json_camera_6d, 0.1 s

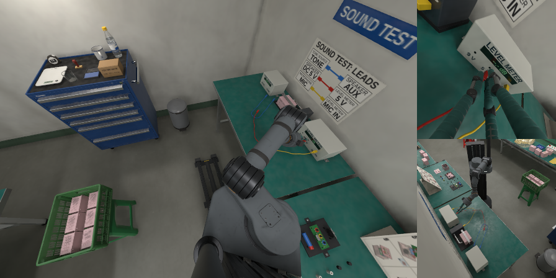R 613 10 918, 83 7 55, 49 -57 -66, 15. Base. Camera 849, 0 -53 -85
{"arm": {"position": [0.613, 0.010, 0.918], "rotation": [-0.264, -0.818, 0.511, 0.487, -0.570, -0.661], "gripper": 0.015}, "base": [0.000, 0.000, 0.000]}

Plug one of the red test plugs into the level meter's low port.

{"arm": {"position": [0.614, 0.010, 0.918], "rotation": [-0.266, -0.818, 0.510, 0.488, -0.570, -0.660], "gripper": 0.000}, "base": [0.000, 0.000, 0.000]}
